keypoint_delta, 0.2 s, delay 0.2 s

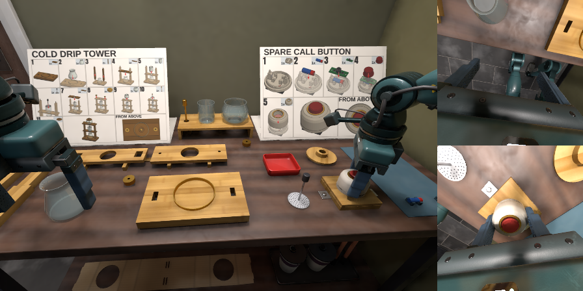R 306 324 334, 0 100 0, 46 0 89, 57. L -254 232 201, 0 100 0, 100 0 4, 110. Base. Camera 364, 0 56 83, 100 0 0

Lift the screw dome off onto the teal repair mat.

R500500500508500507491500493 L500500500 B500500500
